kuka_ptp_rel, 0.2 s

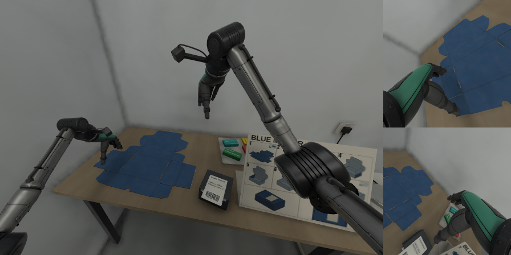R joints 83 15 -34 91 34 -113 36, 588 -97 1121, 0 0 -100, 100 0 0, 96, tips 15 -12 123, 21 106 124, 4 106 125, -13 107 122, -28 104 102. L joints 55 27 -14 71 36 -81 -9, 659 316 873, -9 2 -100, -97 21 9, 96, tips 15 12 123, 21 -106 124, 4 -106 125, -13 -107 122, -28 -104 102. Torso joints 215. Base. Camera 164 -9 1290, 86 -9 -50, -9 -100 1

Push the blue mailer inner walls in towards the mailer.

R: PTP_REL {A1 -0.14, A2 0.22, A3 0.18, A4 0.18, A5 0.11, A6 0.02, A7 -0.08}
L: PTP_REL {A1 0.01, A2 -0.06, A3 -0.11, A4 0.20, A5 -0.14, A6 -0.11, A7 0.19}
SET_base({forward 11.4, left 56.7, turn_left -2.07})
